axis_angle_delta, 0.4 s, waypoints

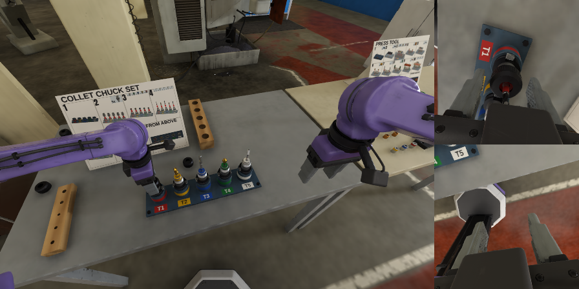R 356 -248 1104, 1 0 -100, 19 -98 0, 59. L 405 209 976, 0 0 -100, 93 36 0, 61. Base. Head 0 49. Camera 128 0 1473, 66 0 -75, 0 -100 0

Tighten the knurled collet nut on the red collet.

right position: 0.0 0.0 0.0; rotation: 0.21 0.16 0.96 0.1
left position: 0.0 0.0 0.0; rotation: 0.00 0.00 1.00 12.8
base: 0.0 0.0 0.0
